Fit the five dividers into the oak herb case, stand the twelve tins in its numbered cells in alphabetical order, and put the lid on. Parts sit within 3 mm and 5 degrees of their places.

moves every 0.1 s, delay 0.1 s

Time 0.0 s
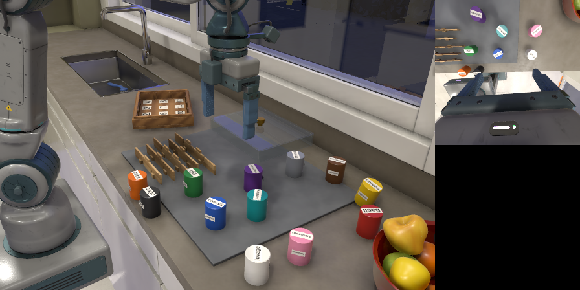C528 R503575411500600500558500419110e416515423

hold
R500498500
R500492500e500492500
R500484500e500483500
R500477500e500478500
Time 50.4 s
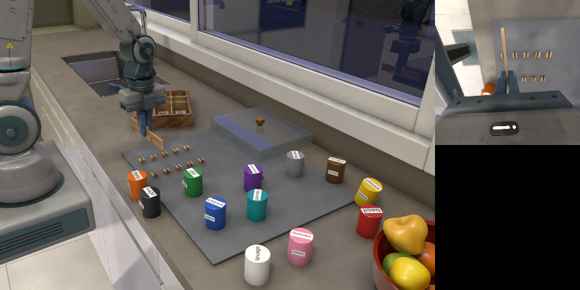C528 R450616490499600501577500564004e411491448

R500500551501482501500
R498500550501482501500
R499500550501481501500
R500500550501481501500
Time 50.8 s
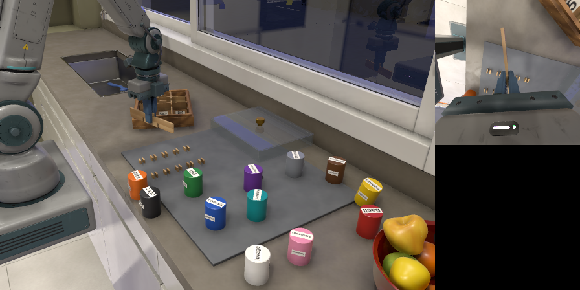C528 R450616512497600501557501582004e419495458

R499500550501482501500
R499500550501482501500
R499500550501482501500
R500500550501482501500
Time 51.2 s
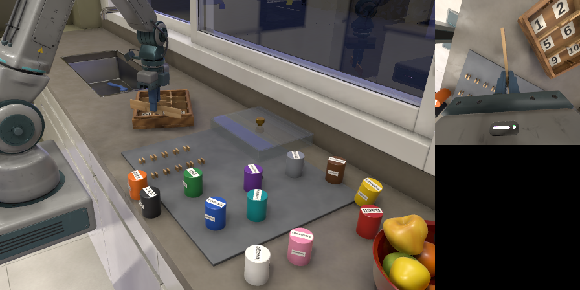C528 R450616533495600501532501595004e427502469

R500500550501482501500
R500502551501482501500
R499505550501482501500
R499511546501483501500
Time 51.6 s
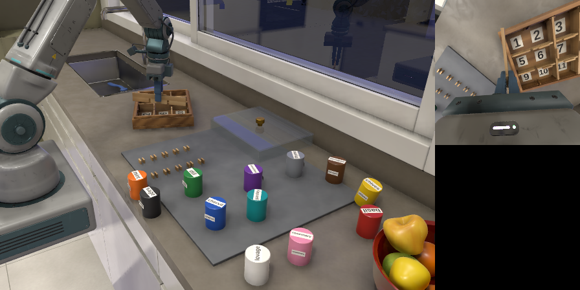C528 R450617555493600500506501600004e433513482

R500516541501485501500
R500517531501489500500
R500514521501493500500
R500508511501496500500
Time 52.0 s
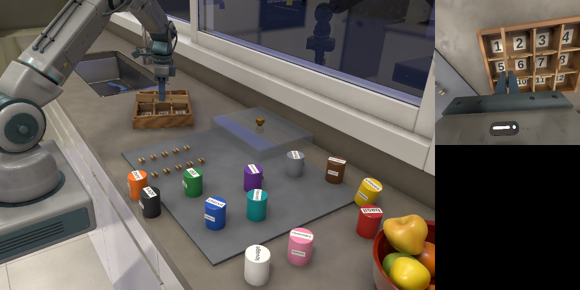C528 R450623569493600499489500599004e437525493

hold
hold
hold
hold
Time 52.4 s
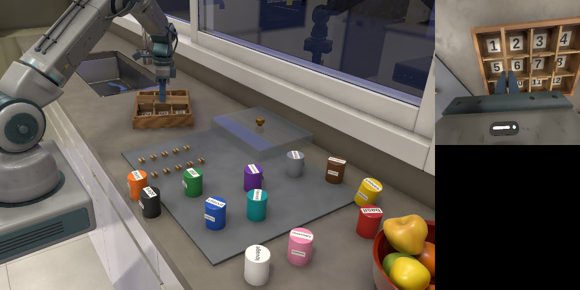C528 R450624570493600500487500599004e437526493

hold
R497503499
R495506498
R497510499
R500511499
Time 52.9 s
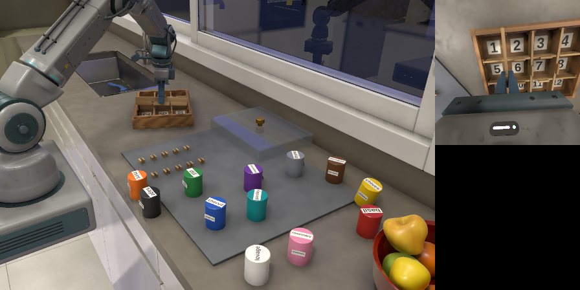C528 R449626569493600500487500599004e437526494

R501508500
R502504500
R501502500500500498500
R501502500500500497500
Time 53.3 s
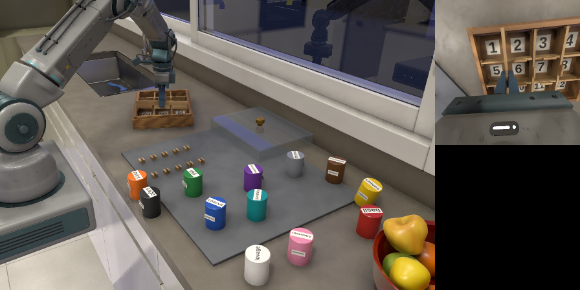C528 R449629569493600499487500599004e437527495

R499503500500500497500
R500504499500500497500
R500508499501500496500
R499510500501500496500
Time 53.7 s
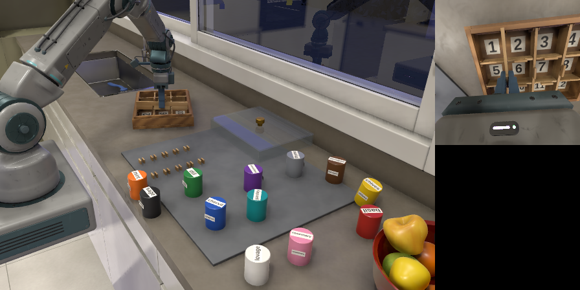C528 R449631569497600500488500599004e436527495

R499512500
R499514499
R499518499
R499521499
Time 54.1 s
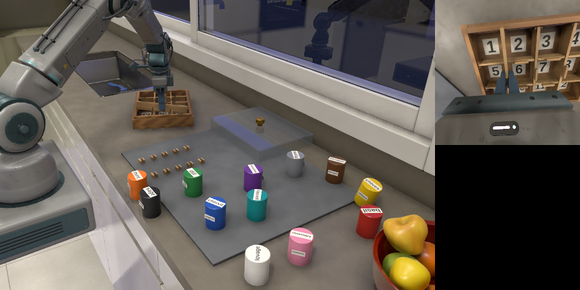C528 R449633569500600501488499599004e435527496

R499519500
hold
R499511500499500500500
R499508499
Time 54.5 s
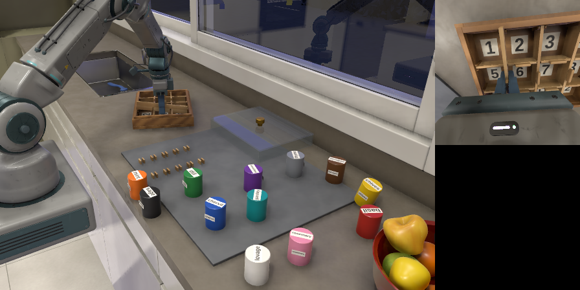C528 R449635569500600501487499599004e435528497

R499507499
R499500499
R499492499
R499484499
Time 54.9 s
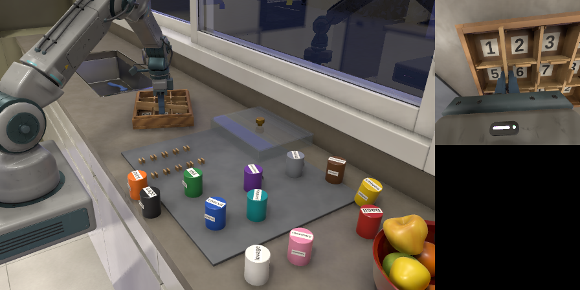C528 R449634569500600500487500599004e435528497

R500479500
R501481500500500502500
R501484500499500503500
R502488499499500505500
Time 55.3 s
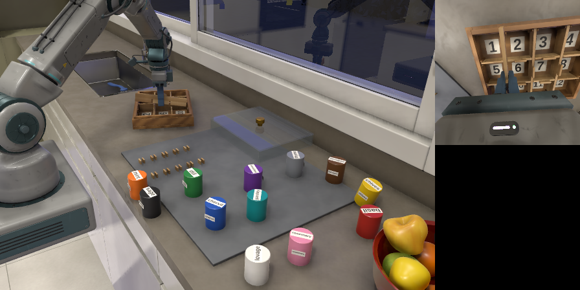C528 R449627569498600500487500599004e435525494

R502490500499499505500
R501495500500499504500
hold
hold
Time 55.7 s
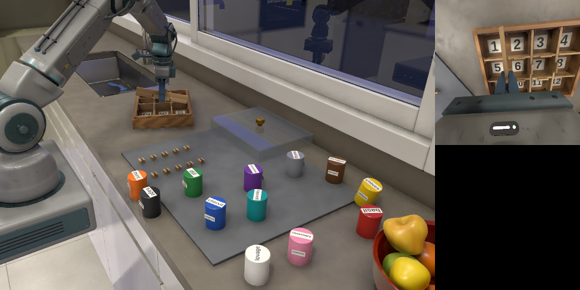C528 R449624569492600499486500599004e437525493

hold
R501504500500501497500
R502507500500501494500
R501508500501500492500
R501508500501500492500
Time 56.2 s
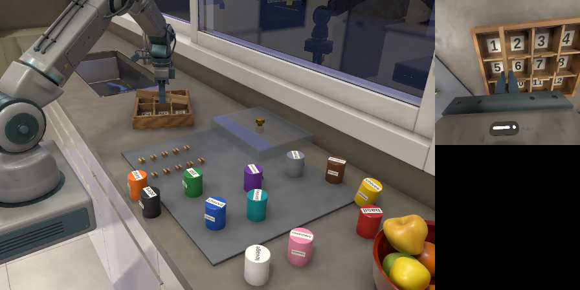C528 R450626569498600499487500599004e434525494

R502507500501500493500
R501506500501500494500
R500503500501500496500
hold
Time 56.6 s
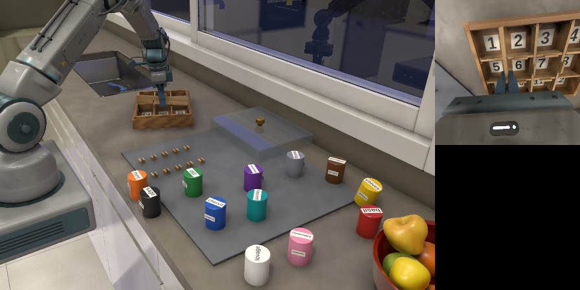C528 R450629569507600501487500599004e431523496

hold
hold
R501503500
R501506500
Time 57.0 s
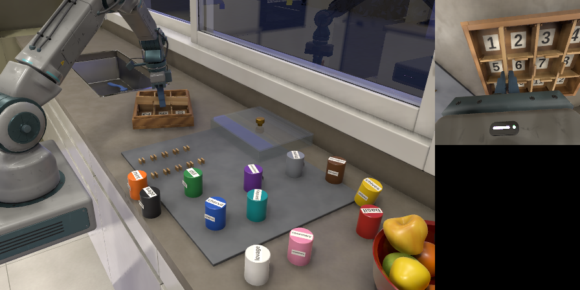C528 R450629569508600501487500599004e431524496

R501508500
R500507500
R501505500
R502503500500500499500
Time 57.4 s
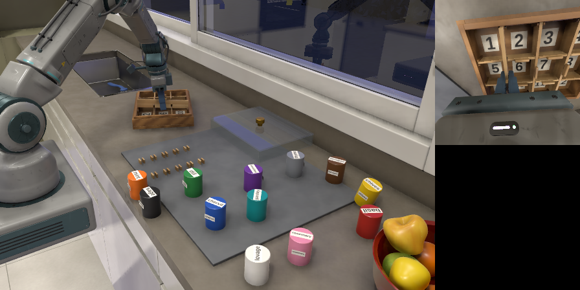C528 R450632569508600501487500599004e432525497

R502502500500500498500
R501503500500500498500
R501503500501500497500
R501504500501500497500
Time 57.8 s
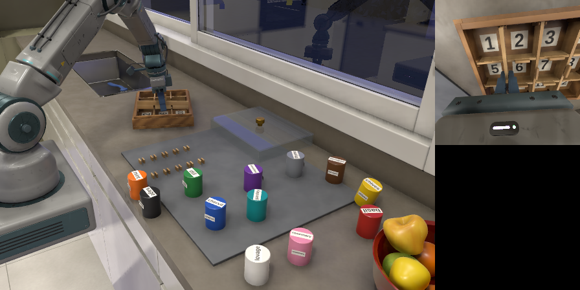C528 R451633570512599502487500599004e430525498

R501506499500500497500
R501508499500500497500
R500509500
R500509500
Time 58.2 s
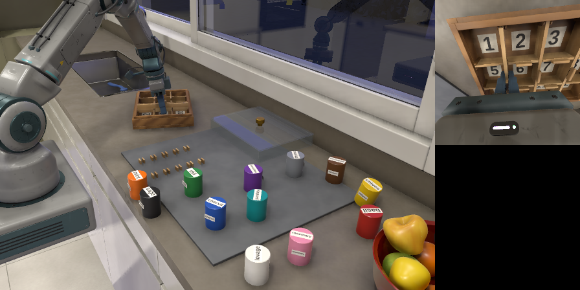C528 R451636569516599502487500599004e428525499

R500507500
R500504500
R500502500
hold
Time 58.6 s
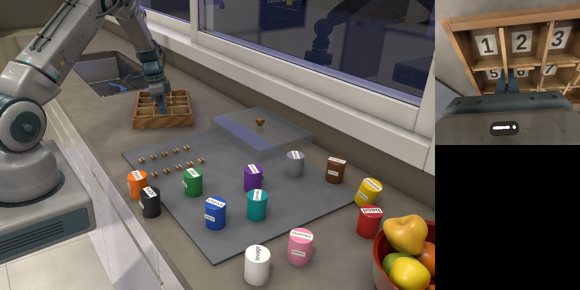C528 R451638569515599502487500599004e429527500

hold
R501500500500500500515
R501500500500500500507
hold
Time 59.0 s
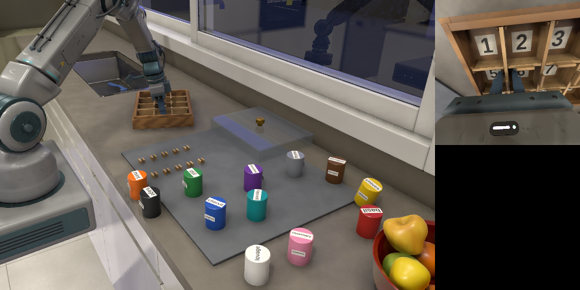C528 R451639569516599502487500599015e429527500

R499498500500500503500
R498497500499500506500
R499497499499500507500
R498498500499500508500
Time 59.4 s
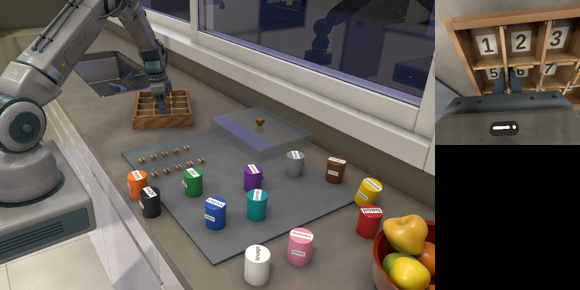C528 R450638569509600501487500599011e432528499

R498497500499500507500
R499497500499500507500
hold
hold
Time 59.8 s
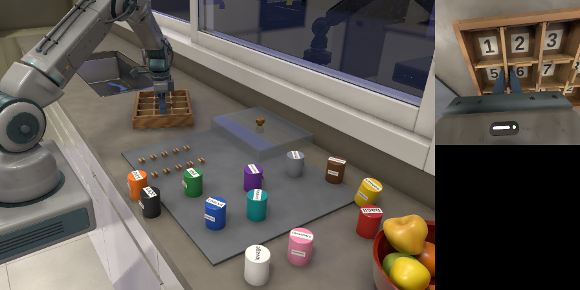C528 R450637570500600500487500599011e436529497

hold
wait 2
R500500500500500500504
hold
hold
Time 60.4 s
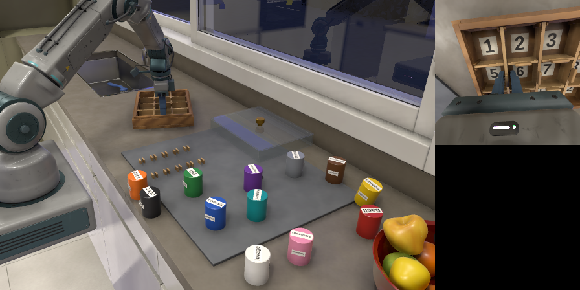C528 R450637570500600500487500599015e436530497

hold
R500490500e495494498
R500473500
R505459494500503500500
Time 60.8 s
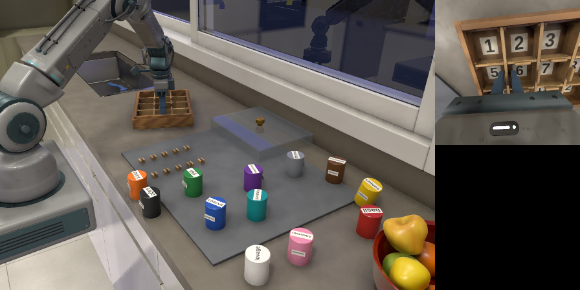C528 R450632570500600500487500599015e434527496

R513457485500508501505
R521468476500513502500
R526485469500517502500
R529497465500519502503
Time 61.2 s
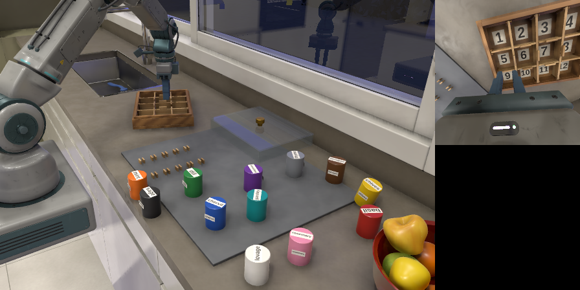C528 R458618561498600501505499600020e435518486

R530500463500519502500
R531499463500519502503
R531499463500520502500
R530500464501520502503
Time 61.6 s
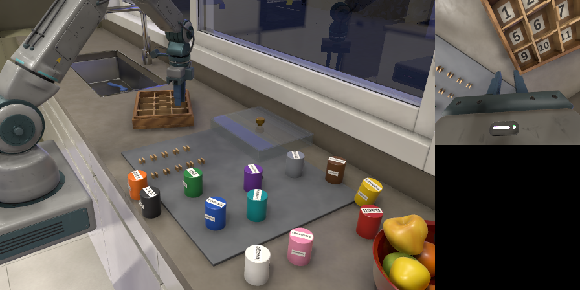C528 R471618545496600502533500594026e439514477

R530500465501520502500
R530500464501519502500
R529500464501519502500
R530499465501520502505
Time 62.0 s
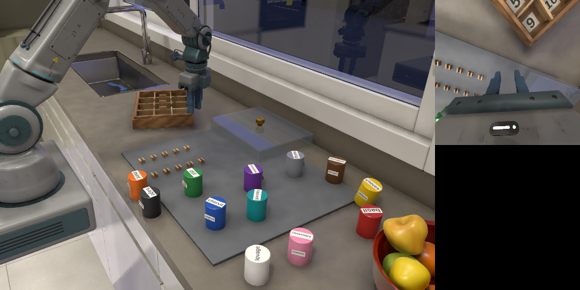C528 R483618530494600505559499581029e442511468

R530499465501520502500
R530500465501519502503
R530500464501519501500
R531499465502520501503
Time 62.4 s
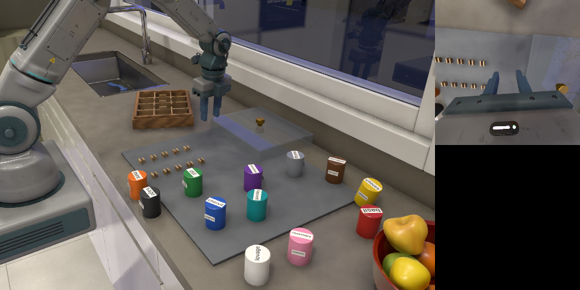C528 R496618515493599509580500560037e446510461

R531499465502520501500
R531499464502519501503
R531500464502519501500
R531500464502519501500e508503489
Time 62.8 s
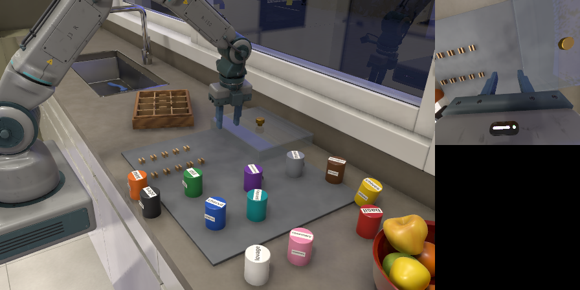C528 R509618499495599514594500535043e449511453

R531500465502520500500e508504490
R532499466502520500505
R532500465502519500500
R532500464502519500503
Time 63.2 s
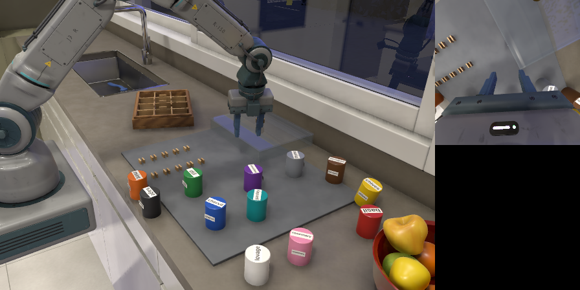C528 R523618485499598518600500507048e453513448

R532501464502520500500
R532500464502520500503
R531500464502519499500
R530499465502519499503
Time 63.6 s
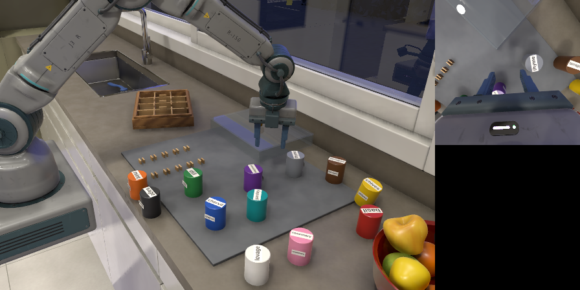C528 R536618469505598521597500478054e458517443

R530499465502520499500
R531499465502520499503
R533500464502520499500
R533500464502519499500
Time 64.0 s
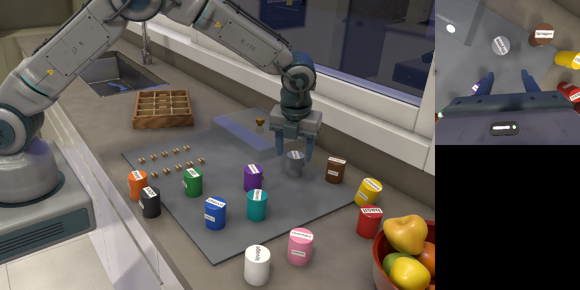C528 R549617454512597521587500450060e464522438

R532500463501519499500
R531499464501520498505
R532499464501520498500
R532500463501519498503
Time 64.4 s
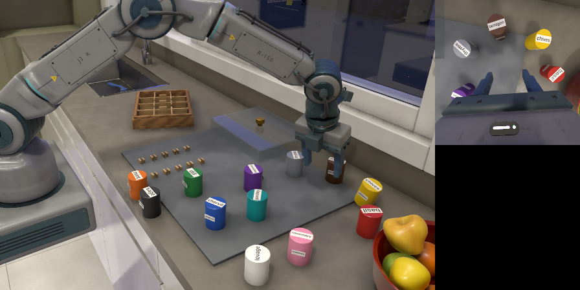C528 R563617438519596518569500427065e470530433

R532501463501519498500
R530503464501519498500
R528505467501518498500
R525508471501516498500
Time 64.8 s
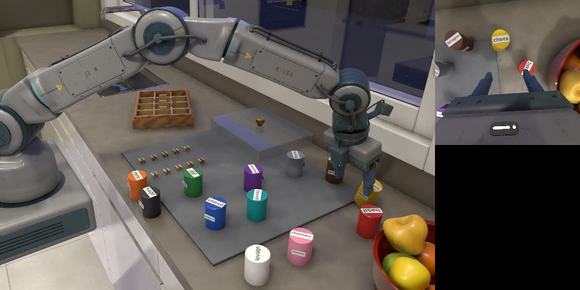C528 R576618423526596514546500411068e476542428

R519508477501512498500
R512506486500508498504
R505502494
hold
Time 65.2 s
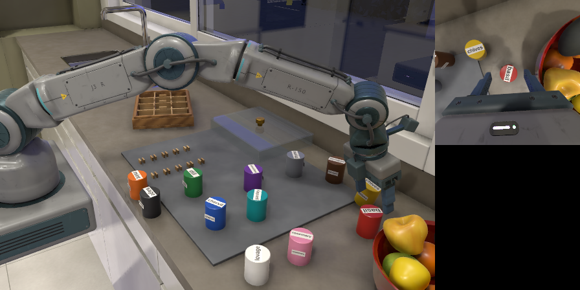C528 R582621416529595511535500406072e479549425

R500500500500500500497
hold
hold
hold
hold
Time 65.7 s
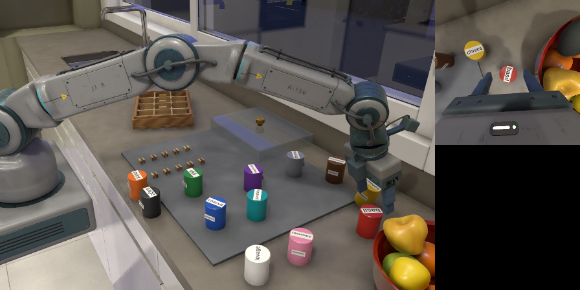C528 R582621416529595511535500406069e479549425

R500512500
R500524499500500500489
R500527499
R500520500
